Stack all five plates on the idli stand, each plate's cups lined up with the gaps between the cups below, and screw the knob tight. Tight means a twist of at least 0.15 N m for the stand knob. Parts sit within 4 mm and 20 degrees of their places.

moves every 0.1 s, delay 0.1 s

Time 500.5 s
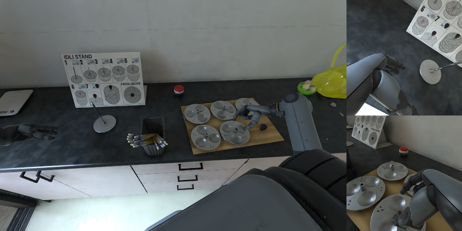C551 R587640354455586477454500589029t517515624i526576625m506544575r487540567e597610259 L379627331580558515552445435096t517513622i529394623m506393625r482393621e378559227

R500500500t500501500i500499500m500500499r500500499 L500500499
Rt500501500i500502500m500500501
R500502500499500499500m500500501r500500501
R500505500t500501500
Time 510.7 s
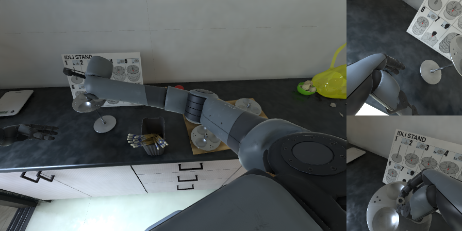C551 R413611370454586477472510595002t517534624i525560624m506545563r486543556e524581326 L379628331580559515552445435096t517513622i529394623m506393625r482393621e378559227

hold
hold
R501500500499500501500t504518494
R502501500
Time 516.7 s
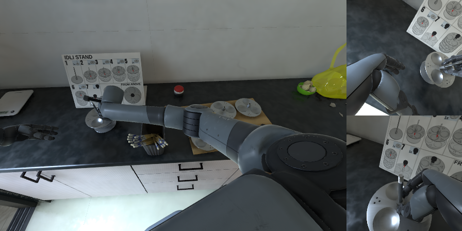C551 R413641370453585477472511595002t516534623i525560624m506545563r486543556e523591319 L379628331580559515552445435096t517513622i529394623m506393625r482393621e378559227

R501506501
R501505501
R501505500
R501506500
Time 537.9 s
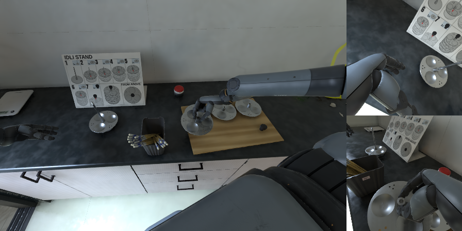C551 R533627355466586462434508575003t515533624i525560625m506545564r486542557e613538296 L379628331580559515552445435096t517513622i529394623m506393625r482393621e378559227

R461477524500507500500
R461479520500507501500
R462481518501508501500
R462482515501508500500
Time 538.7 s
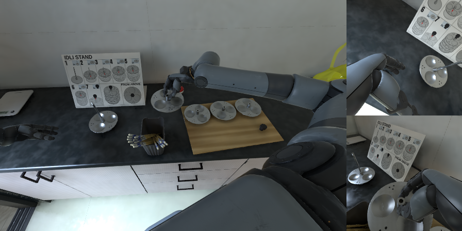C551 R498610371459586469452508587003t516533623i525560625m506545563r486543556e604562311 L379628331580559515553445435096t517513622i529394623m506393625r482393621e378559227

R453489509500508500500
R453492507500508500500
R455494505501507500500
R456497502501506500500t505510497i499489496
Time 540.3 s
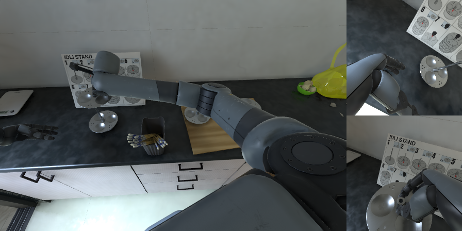C551 R419607371453586481476508597003t518533624i525560625m506545563r486543556e534579330 L379628331580559515552445435096t517513622i529394623m506393625r482393621e378559227

R485512497
R492509498501500501500
hold
hold
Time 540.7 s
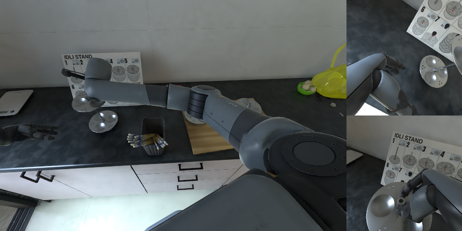C551 R413611369453586481476507597003t517533623i525560625m506545563r486543556e526579328 L379627331580559515552445435096t517513622i529394623m506393625r482393621e378559227

hold
R500499500
hold
R500501500
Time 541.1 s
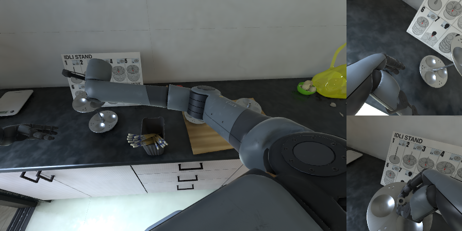C551 R413611370452586482476507597003t517533623i525560625m506545563r486543556e526579328 L379627331580559515552445435096t517513622i529394623m506393625r482393621e378559227

R500503500
R500504501499500499500
R500504501
R501504500
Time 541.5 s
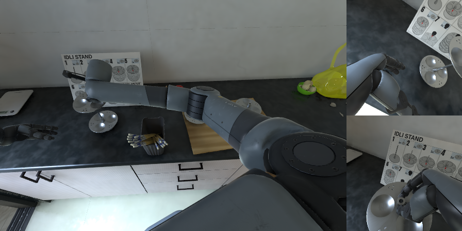C551 R413612370453586481476508597003t517533623i525560625m506545563r486543556e526580327 L379627331580559515552445435096t517513622i529394623m506393625r482393621e378559227

R501505500
R501505501
R500505500
R500505500
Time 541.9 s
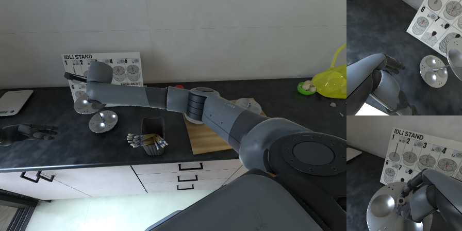C551 R413615370453586481476508597003t517533623i525560625m506545563r486543556e525580327 L379627331580559515552445435096t517513622i529394623m506393625r482393621e378559227

R501505500
R501506500
R500506500
R500506500
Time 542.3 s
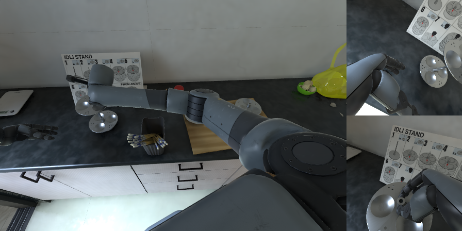C551 R413617370453586481476508597003t517533623i525560625m506545563r486543556e526581327 L379627331580559515552445435096t517513622i529394623m506393625r482393621e378559227

R500505500500501500500
R500506500
R500506500500501500500
R500506500
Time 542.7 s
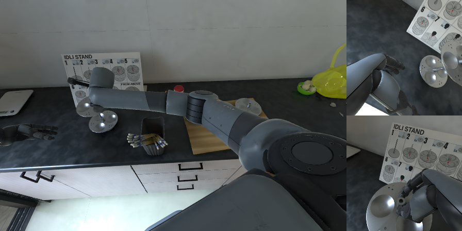C551 R413620370453586481477509597004t517532623i525560625m506545563r486543556e525582326 L379627331580559515552445435096t517513622i529394623m506393625r482393621e378559227

R500506500500501500500
R500506500
R500506500500501500500
R500506500
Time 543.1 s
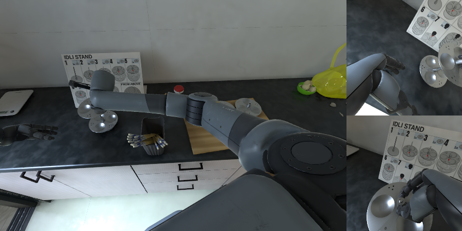C551 R413622370453586482478509597004t517532623i525560625m506545563r486543556e525584325 L379627331580559515552445435096t517513622i529394623m506393625r482393621e378559227

R501505500500501500500
R501505500
R500505500500501500500e499499500
R500506500
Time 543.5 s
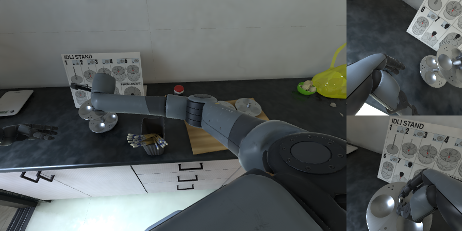C551 R413625370453586482479509597004t517532623i525560625m506545563r486543556e525585325 L379627331580559515552445435096t517513622i529394623m506393625r482393621e378559227

R501505500500501500500
R501506500
R500506500500501500500
R500506500
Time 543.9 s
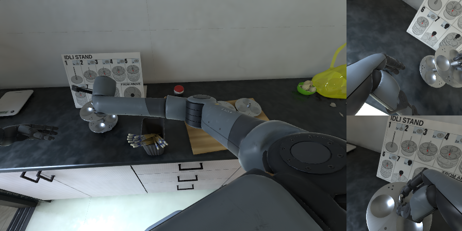C551 R413628370453586483480509598004t517532624i525559625m506545563r486543556e524585324 L379628331580559515552445435096t517513622i529394623m506393625r482393621e378559227

R500505499500501500500
R500504499
R500505500500501500500
R500505500
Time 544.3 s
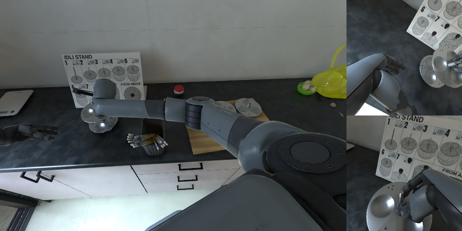C551 R413630370453586483482509598004t517532623i525559625m506545563r486543556e524586323 L379628331580559515552445435096t517513622i529394623m506393625r482393621e378559227

R500505499500501500500
R500505499
R500505500500501500500
R500505500
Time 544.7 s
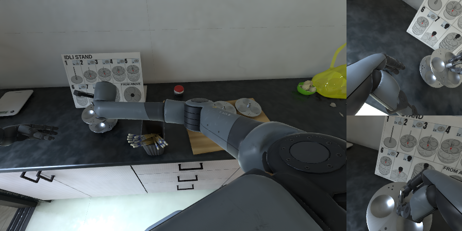C551 R413633369452586484483509598004t517532623i525559625m506545563r486543556e523587322 L379628331580559515552445435096t517513622i529394623m506393625r482393621e378559227

R500506499501501500500
R500506499
R500506500500501500500
R500505500
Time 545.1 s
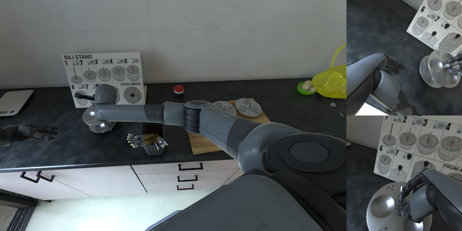C551 R413635369452587485484508598004t517532623i525559625m506545563r486543556e523588321 L379628331580559515552445435096t517513622i529394623m506393625r482393621e378559227

R500505499500501500500
R500505499
R500506500500501500500
R500506500
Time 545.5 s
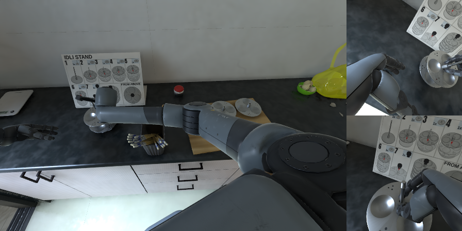C551 R413638369452587485485508599004t517532623i525559625m506545563r486543556e522589321 L379628331580559515552445435096t517513622i529394623m506393625r482393621e378559227

R500505499500501500500
R500505499
R501505500500501500500
R501506500
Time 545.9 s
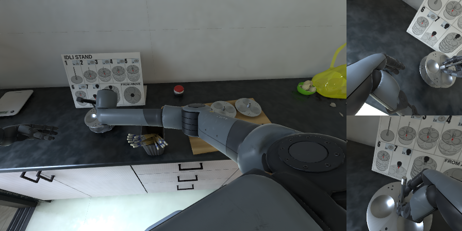C551 R412640369452587486487509599003t517532623i525559625m506545563r486543556e521590320 L379628331580559515552445435096t517513622i529394623m506393625r482393621e378559227

R500506500500501500500
R500505500
R500504499500501501500
R500504500
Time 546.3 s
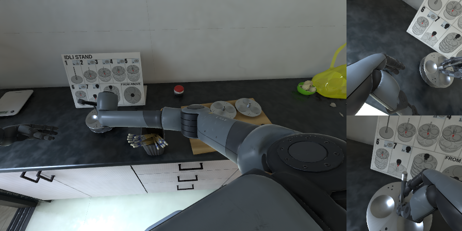C551 R413643369452587487488509599003t517532623i525559625m506545563r486543556e521591319 L379628331580559515552445435096t517513622i529394623m506393625r482393621e378559227

R500504500
R500504500
R500505500
R500504500
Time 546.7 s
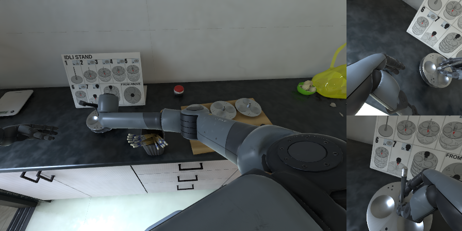C551 R412645369451586487488509599003t517532623i525559625m506545563r486543556e520592318 L379628331580559515552445435096t517513622i529394623m506393625r482393621e378559227

R500499500
R500499500
hold
hold
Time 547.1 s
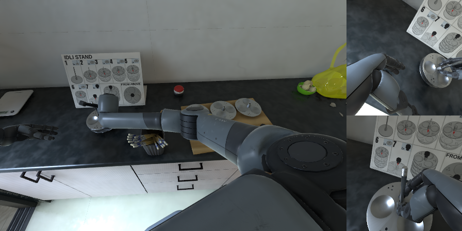C551 R412645369451586487488509599003t517532623i525559625m506545563r486543556e520592318 L379628331580559515552445435096t517513622i529394623m506393625r482393621e378559227

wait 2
R500500500t501509498i499492498
Rt501503499i500497499
Rt500499500i500501500
hold
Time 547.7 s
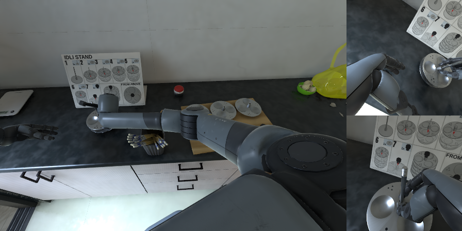C551 R412645369451586487488509599004t516532623i525560625m506545563r486543556e520592318 L379628331580559515552445435096t517513622i529394623m506393625r482393621e378559227

Rt500498500i500502500
Rt500498500i500502500
Rt501495500i501505500m500500501r500500501
Rt501490500i501510500m500499505r500499505
Rt500490500i501511500m500498507
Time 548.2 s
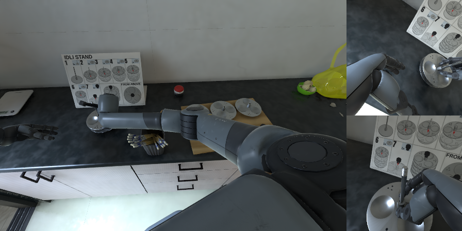C551 R413645369451586487488509599011t517528624i525565625m506545564r486543557e520592318 L379628331580559515552445435096t517513622i529394623m506393625r482393621e378559227

Rm500499508r500499505
Rm500500506r500499505
Rm500500504r500499505
hold
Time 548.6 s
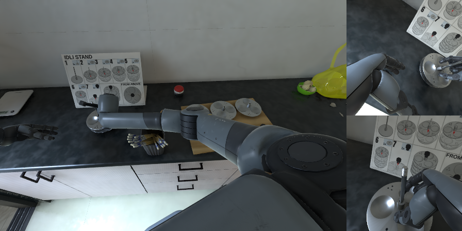C551 R413645369451586487488509599023t516519624i526574625m506544573r487541564e520592318 L379628331580559515552445435096t517513622i529394623m506393625r482393621e378559227

Rm500500501
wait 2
R504494500m500500501
R509488500
R516482501
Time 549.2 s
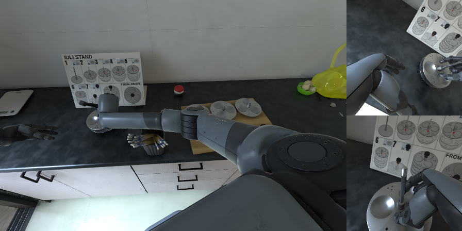C551 R413644369451586487488509599024t516519624i526574625m506543575r487541566e521592318 L379628331580559515552445435096t517513622i529394623m506393625r482393621e378559227

R522478501
R529474503
R535473504
R538472506e539493512
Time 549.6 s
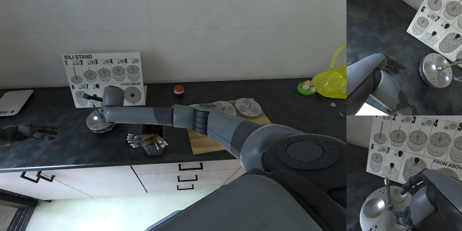C551 R422634370451586487489508599024t516519624i526574625m506543575r487541566e532592322 L379628331580558515552445435096t517513622i529394623m506393625r482393621e378559227

R539472507
R540473507
R542476507
R542480508
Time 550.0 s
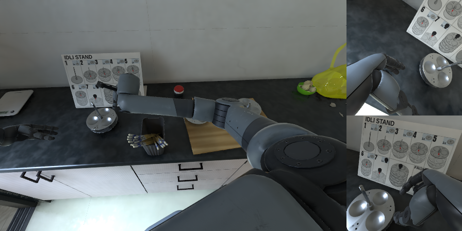C551 R439623373451586487489508599024t516519624i526574625m506543575r487541566e549590326 L379628331580559515552445435096t517513622i529394623m506393625r482393621e378559227

R543484508e539489501
R544491508
R543496508500499500500
R545499507
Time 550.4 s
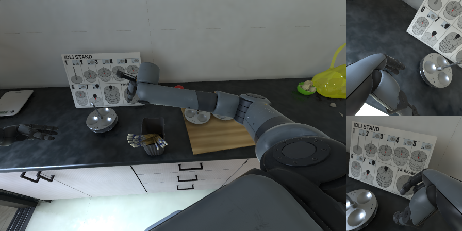C551 R457616376451586487489508599024t516519624i526574625m506543575r487541566e566586326 L379628331580558515552445435096t517513622i529394623m506393625r482393621e378559227

R546500507
R547501508e539485488
R548502509499499499500
R549502510
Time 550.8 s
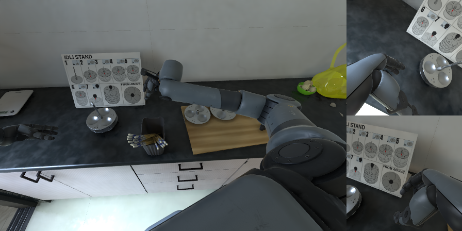C551 R477616379451586487488508599024t516519624i526574625m506543575r487541566e583582321 L379627331580558515552445435096t517513622i529394623m506393625r482393621e378559227

R548502510500499500500
R548504510
R548505510
R548505509
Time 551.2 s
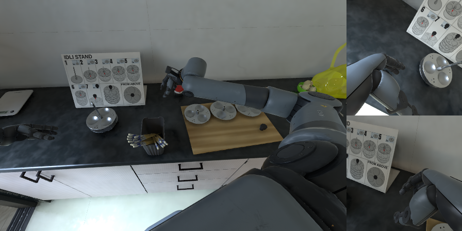C551 R498617383451586486487508599024t516519624i526574625m506543575r487541566e597573314 L379627331580559515552445435096t517513622i529394623m506393625r482393621e378559227

R546505509e521471485
R546504509
R545504508500499500500
R545504506
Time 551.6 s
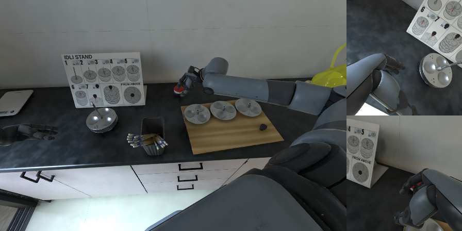C551 R518619387451586486486508599024t516519624i526574625m506543575r487541566e607562307 L379627331580559515552445435096t517513622i529394623m506393625r482393621e378559227

R544504505
R546506503
R548508503
R549511502
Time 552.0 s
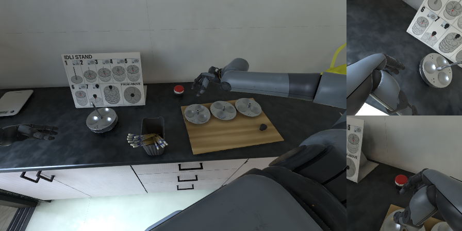C551 R538621389451586486486508599024t516519624i526574625m506543575r487541566e611550301 L379628331580559515552445435096t517513622i529394623m506393625r482393621e378559227

R551515503
R551518504
R549520504500499500500
R546524502
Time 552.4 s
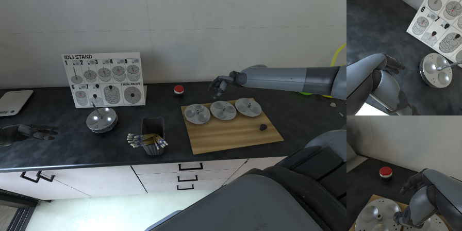C551 R559627391451586486486507599024t516519624i526574625m506543575r487541566e613545299 L379628331580559515552445435096t517513622i529394623m506393625r482393621e378559227

R540526501
R531528500
R521529500i500499500
R512531500
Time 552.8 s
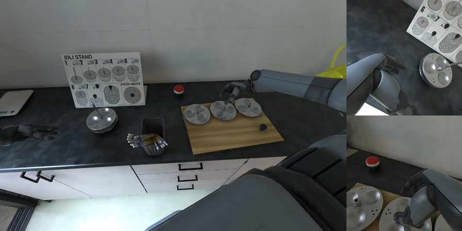C551 R577638391451586486485507599024t516519624i526574625m506543575r487541566e614556296 L379627331580559515552445435096t517513622i529394623m506393625r482393621e378559227

R507531500t501501500i500498500
R504526500t500501500i500499500
R502519499
R501510500
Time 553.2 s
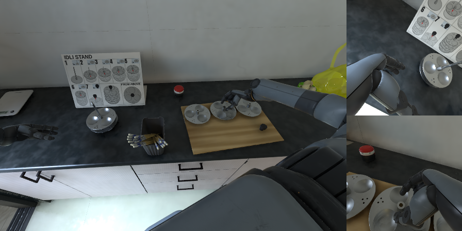C551 R581651391451586486485508599023t517519624i526573625m506543575r487541566e613567296 L379628330580559515552445435096t517513622i529394623m506393625r482393621e378559227

hold
hold
hold
R500501499
R499503499
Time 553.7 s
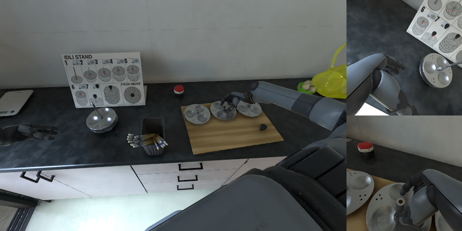C551 R581653392451586486485508599022t517520624i526573625m506543575r487541566e612569296 L379628331580559515552445435096t517513622i529394623m506393625r482393621e378559227

hold
hold
hold
R501499500
hold
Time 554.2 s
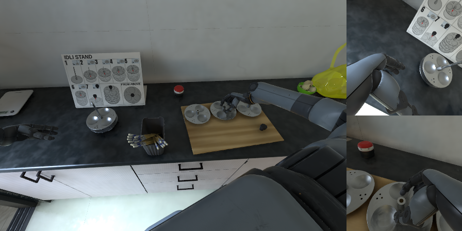C551 R581654391451586486485508599022t517520624i526573625m506543575r487541566e612570296 L379628331580559515552445435096t517513622i529394623m506393625r482393621e378559227

hold
hold
Rt500505500i499495500
hold
Ri499494500
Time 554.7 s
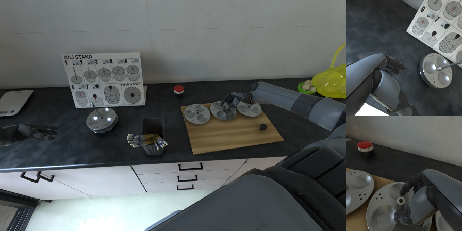C551 R581654391451586486485508599019t516522624i526570625m506543575r487541566e612570296 L379628331580559515552445435096t517513622i529394623m506393625r482393621e378559227

Rt500504500i499494500
Rt500504500i499494500
Rt500504500i499494500
Rt500504500i499494500
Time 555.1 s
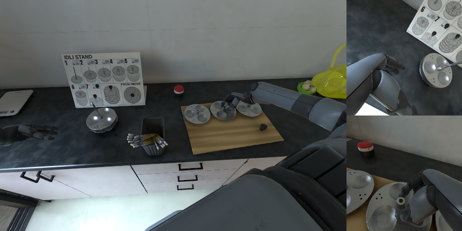C551 R581654391451586486485508599010t517527624i525563625m506543575r487541566e612570296 L379628331580559515552445435096t517513622i529394623m506393625r482393621e378559227

Rt500504500
Rt500505500i500500499
Rt500501500i500497499
Rt501504499i500493498m500500499
Rt501507498i499488497m500500497r500500497
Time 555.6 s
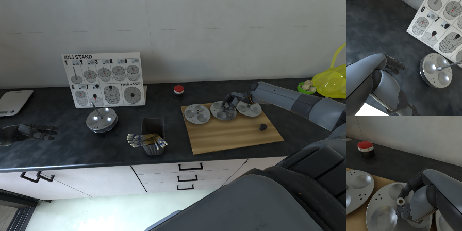C551 R581654391451586486485508599005t516530624i525560625m506543575r487541566e612570296 L379628331580559515552445435096t517513622i529394623m506393625r482393621e378559227

Rt501510497i499488496
Rt501511497m500500497r500500497
Rm500500497r500500497
Rm500500497
